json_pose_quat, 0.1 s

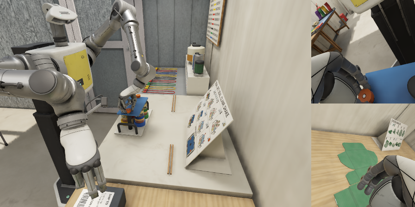R 487 -601 219, 0 0 -100, 57 -82 0, 40, tips 14 23 134, 26 79 135, 7 78 135, -11 44 71. L 417 -97 141, 0 -2 -100, 91 41 -1, 19, tips 16 -32 134, 26 -67 135, 6 -68 135, -11 -46 60. Base. Camera 686 -865 583, -13 88 -46, 99 14 -2
{"right": {"position": [0.487, -0.601, 0.219], "rotation": [0.001, -0.954, -0.300, 0.000], "gripper": 0.040, "thumb": [0.014, 0.023, 0.134], "index": [0.026, 0.079, 0.135], "middle": [0.007, 0.078, 0.135], "ring": [-0.011, 0.044, 0.071]}, "left": {"position": [0.417, -0.097, 0.141], "rotation": [0.002, 0.543, 0.840, -0.008], "gripper": 0.019, "thumb": [0.016, -0.032, 0.134], "index": [0.026, -0.067, 0.135], "middle": [0.006, -0.068, 0.135], "ring": [-0.011, -0.046, 0.060]}, "base": [0.000, 0.000, 0.000]}

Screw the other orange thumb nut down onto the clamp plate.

{"left": {"position": [0.417, -0.098, 0.141], "rotation": [0.002, 0.542, 0.840, -0.007], "gripper": 0.005, "thumb": [0.016, -0.044, 0.131], "index": [0.025, -0.061, 0.133], "middle": [0.006, -0.062, 0.133], "ring": [-0.011, -0.045, 0.061]}}
